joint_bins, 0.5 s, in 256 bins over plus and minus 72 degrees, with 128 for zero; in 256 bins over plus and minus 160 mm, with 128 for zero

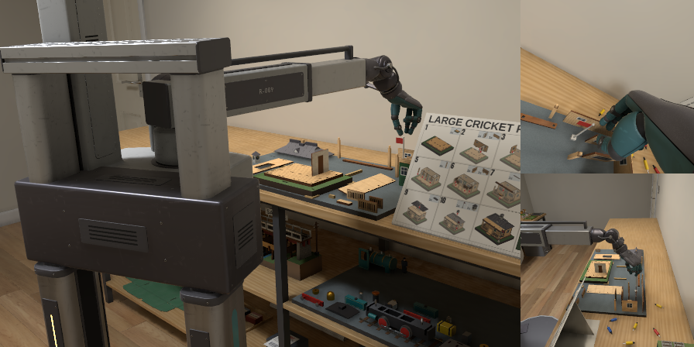R joints 23 90 210 -13 -55 22, 779 -330 160, 0 -1 -100, 76 -65 0, 14, tips 15 33 122, 24 62 123, 7 63 123, -9 31 79, -18 32 70. Torso joints 715. Base. Camera -1029 -689 550, 87 41 -27, 42 -91 -5

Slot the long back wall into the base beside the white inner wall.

137 124 168 155 135 83 40 128 128 128 128 128 128 128 128 128 128 128 128 128 128 128 128 128 128 128
